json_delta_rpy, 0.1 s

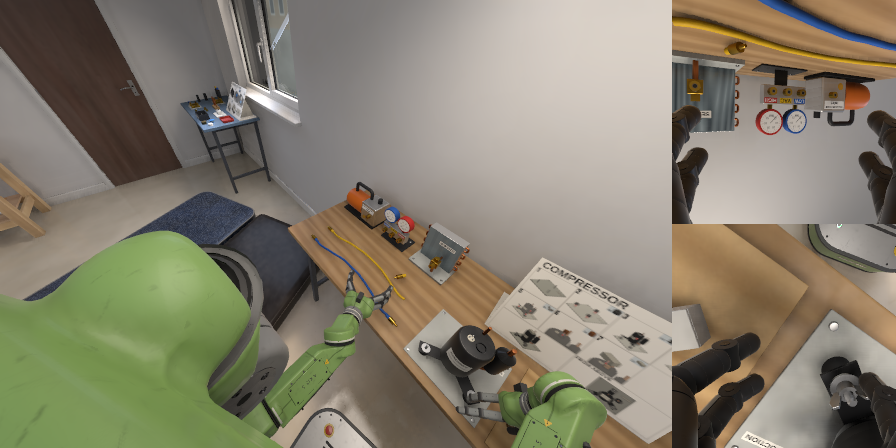R 417 -247 45, 0 0 -100, -34 94 0, 113, tips 18 -25 147, 18 104 128, -18 69 146, -18 -24 147. L 503 214 123, 93 17 -31, -18 98 -1, 126, tips 18 71 147, 18 -71 147, -18 -71 147, -18 71 146. Base. Camera 96 49 825, 57 44 -69, 61 -79 0

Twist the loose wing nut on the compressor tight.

{"right": {"position": {"x": 5.9, "y": 2.8, "z": 0.1}, "middle": {"middle_x": 0.0, "middle_y": -1.8, "middle_z": 0.4}}, "left": {"grip": 0.99}}
